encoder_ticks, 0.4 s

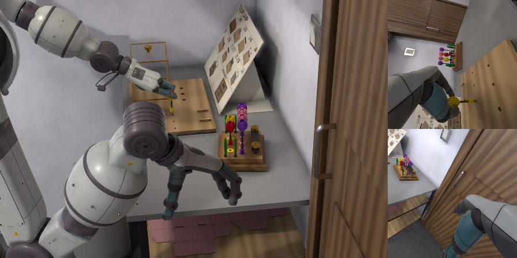R joints 16 1 38 140 21 -114 -24, 419 -406 258, 0 0 -100, 100 0 0, 119, tips 21 -13 152, 30 130 154, 6 130 155. L joints 59 70 -84 96 60 5 -45, 690 406 99, 75 13 -65, -29 95 -14, 12, tips 21 -34 153, 23 -77 154, 8 -55 88. Torso joints 554. Base. Camera -42 -1424 1068, 36 80 -49, 90 -42 -3
2234,2061,2482,3646,2290,749,1769,119,21,-13,152,30,130,154,6,130,155,2714,2849,1096,3140,2733,2110,1532,12,21,-34,153,23,-77,154,8,-55,88,554,0,0,2048

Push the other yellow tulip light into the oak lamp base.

2234,2061,2481,3646,2290,749,1770,119,21,-13,152,30,130,154,6,130,155,2518,2845,1359,3201,2742,2016,1473,0,22,-44,151,25,-68,153,8,-55,83,554,0,0,2048
